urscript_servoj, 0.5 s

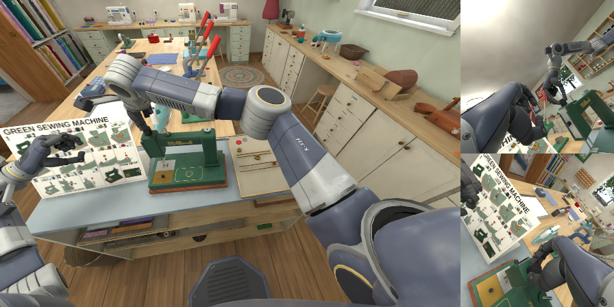R joints -17 98 -83 48 67 -71 41, 575 201 272, 0 0 -100, 90 45 0, 18, tips 16 25 124, 23 56 125, 7 61 125, -10 43 56, -22 42 51. L joints 63 48 -30 59 126 -93 -76, 515 365 272, 46 -79 -41, -23 34 -91, 12, tips 17 -28 106, 17 -66 108, 6 -43 74, -10 -40 66, -21 -39 59. Torso joints 650. Base. Head -11 50. Camera 110 -11 627, 63 -13 -76, -20 -98 0
servoj([-0.2903, 1.7020, -1.4424, 0.8380, 1.1760, -1.2444, 0.7090]) # right
rq_move(207) # right
set_thumb([0.016, 0.025, 0.124]) # right
set_index([0.023, 0.056, 0.125]) # right
set_middle([0.007, 0.061, 0.125]) # right
set_ring([-0.010, 0.043, 0.056]) # right
set_little([-0.022, 0.042, 0.051]) # right
servoj([1.0985, 0.8399, -0.5281, 1.0253, 2.2045, -1.6210, -1.3299]) # left
rq_move(224) # left
set_thumb([0.017, -0.028, 0.106]) # left
set_index([0.017, -0.066, 0.108]) # left
set_middle([0.006, -0.043, 0.074]) # left
set_ring([-0.010, -0.040, 0.066]) # left
set_little([-0.021, -0.039, 0.059]) # left
set_torso([0.650])
set_base([0.000, 0.000, 0.0000])
set_head([-0.1998, 0.8687])

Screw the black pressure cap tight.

servoj([-0.4052, 1.7440, -1.5322, 0.7385, 1.1000, -1.3952, 1.0629]) # right
rq_move(247) # right
set_thumb([0.018, 0.054, 0.114]) # right
set_index([0.021, 0.044, 0.120]) # right
set_middle([0.006, 0.045, 0.117]) # right
set_ring([-0.010, 0.043, 0.055]) # right
set_little([-0.021, 0.041, 0.052]) # right
servoj([1.0993, 0.8413, -0.5276, 1.0331, 2.2052, -1.6172, -1.3223]) # left
set_middle([0.006, -0.044, 0.073]) # left
set_torso([0.647])
set_base([0.000, 0.000, -0.0001])
